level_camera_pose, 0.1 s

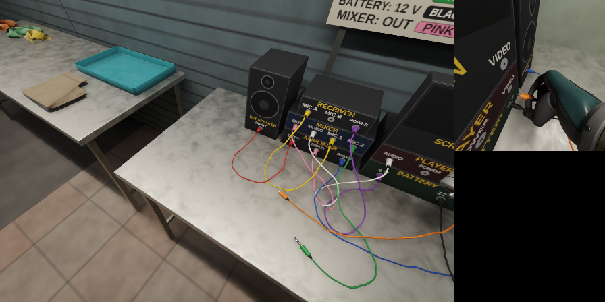R 684 545 291, 27 86 44, 85 0 -53, 2, tips 17 34 107, 19 56 108, 7 45 62, -10 43 56, -22 42 51. Base. Camera 648, 0 74 67, 100 0 0
R671636323527586544585500447002t500500500i500500500m500500500r500500500l500500500 B500500500

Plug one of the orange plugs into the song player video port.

R672636324527586544585500447000t500512494i502488493m500499501r500499500l501499501
